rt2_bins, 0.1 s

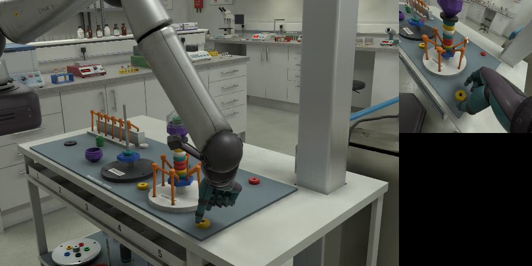R 380 -327 45, -14 31 -94, 91 40 0, 27, tips 15 17 125, 15 76 125, 7 43 75, -10 40 66, -21 39 60. Base. Camera -201 -950 486, 65 70 -29, 73 -68 -3

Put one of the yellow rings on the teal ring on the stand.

0 127 129 122 128 128 128 199 128 131 128 128 126 128 128 128 126 128 128 128 128 128 127 128 128 128
